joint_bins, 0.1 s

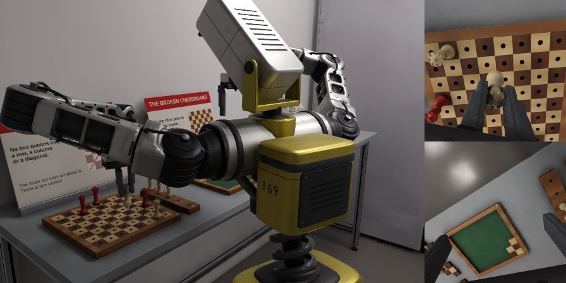R joints 128 39 -95 99 -58 104 -117, 387 -155 314, 0 0 -100, 0 100 0, 110. L joints 124 56 -123 120 -75 77 -123, 374 232 125, 0 -1 -100, 0 100 -1, 19. Torso joints 393. Base. Camera -553 506 488, 83 -50 -23, -51 -86 0

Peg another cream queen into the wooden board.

128 128 128 128 128 128 128 255 123 130 125 129 122 124 128 1 128 128 128 128
